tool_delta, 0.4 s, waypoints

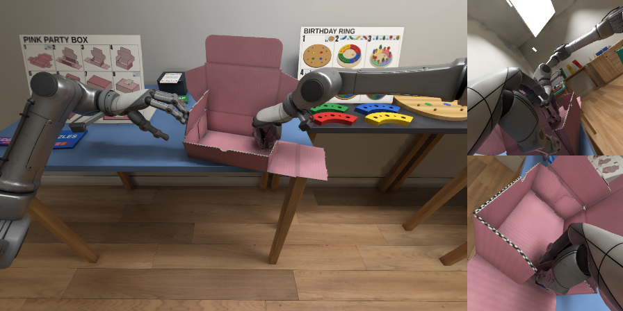R 100 386 492, 7 99 14, -93 1 38, 0, tips 17 41 134, 25 55 135, 6 53 133, -11 51 130. L -160 289 437, 70 71 -2, -71 70 3, 69, tips 12 -8 134, 24 -94 136, 6 -93 135, -12 -95 131. Base. Head 0 41. Camera 1206, 0 66 75, 100 0 0

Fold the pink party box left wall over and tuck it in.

R503498510501500498500t503530487i496484492m500497498r500500500 L489506496501521520503t500500500i500500500m499494501r500499500 B500500500
